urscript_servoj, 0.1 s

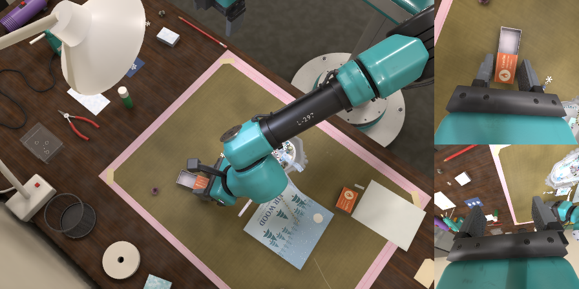R joints -12 33 98 -25 54 28, 638 -206 255, 2 0 -100, 0 100 0, 84. L joints -11 77 46 15 37 110, 867 -12 27, 32 -53 -79, -90 -42 -9, 46. Camera 1017 180 899, -25 -26 -93, -71 70 0
servoj([-0.2132, 0.5837, 1.7146, -0.4288, 0.9498, 0.4814]) # right
rq_move(26) # right
servoj([-0.1960, 1.3482, 0.7962, 0.2671, 0.6423, 1.9260]) # left
rq_move(129) # left

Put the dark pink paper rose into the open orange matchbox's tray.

servoj([-0.2097, 0.6627, 1.6480, -0.4730, 0.8633, 0.4922]) # right
rq_move(135) # right
servoj([-0.1967, 1.3464, 0.7977, 0.2662, 0.6426, 1.9276]) # left
